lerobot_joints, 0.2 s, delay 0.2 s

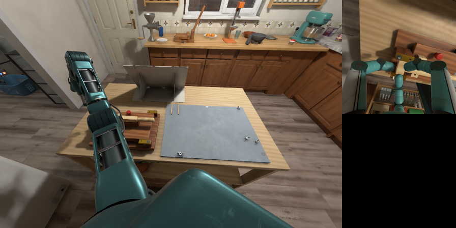R joints 24 75 51 24 -92 150, 672 -213 183, 1 0 -100, -97 -26 -1, 24, tips 0 -20 136, 18 10 136, -17 10 136. Torso joints 567. Base. Head -56 48. Camera 74 -65 600, 37 -55 -74, -83 -56 0
{"j1.pos": 23.9, "j2.pos": 75.3, "j3.pos": 50.7, "j4.pos": 23.9, "j5.pos": -92.3, "j6.pos": 149.5, "grip.pos": 16, "thumb_x.pos": 0.0, "thumb_y.pos": -20.4, "thumb_z.pos": 136.3, "index_x.pos": 17.6, "index_y.pos": 10.2, "index_z.pos": 136.1, "middle_x.pos": -16.8, "middle_y.pos": 9.7, "middle_z.pos": 135.8, "t1.pos": 566.6, "forward.pos": 0.0, "left.pos": 0.0, "turn_left.pos": 0.0, "pan.pos": -56.1, "tilt.pos": 48.1}

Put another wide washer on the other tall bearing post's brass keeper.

{"j1.pos": 25.7, "j2.pos": 74.1, "j3.pos": 53.7, "j4.pos": 24.2, "j5.pos": -94.0, "j6.pos": 150.1, "grip.pos": 16, "thumb_x.pos": 0.0, "thumb_y.pos": -20.5, "thumb_z.pos": 136.3, "index_x.pos": 17.8, "index_y.pos": 10.1, "index_z.pos": 136.1, "middle_x.pos": -17.1, "middle_y.pos": 9.6, "middle_z.pos": 135.8, "t1.pos": 566.6, "forward.pos": 0.0, "left.pos": 0.0, "turn_left.pos": 0.0, "pan.pos": -56.0, "tilt.pos": 48.1}
